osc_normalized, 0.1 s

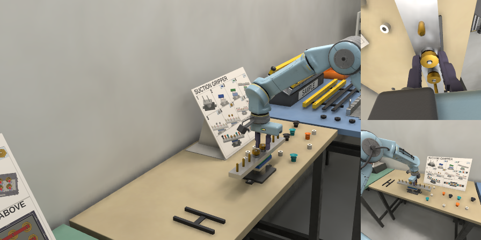R 633 -39 104, 0 0 -100, -100 3 0, 27. Base. Camera 28 1241 715, 56 -76 -34, -81 -58 -5

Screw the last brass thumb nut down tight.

[-0.005, -0.017, 0.006, 0.001, -0.001, -0.341, 1.00, 0.000, 0.000, 0.000]
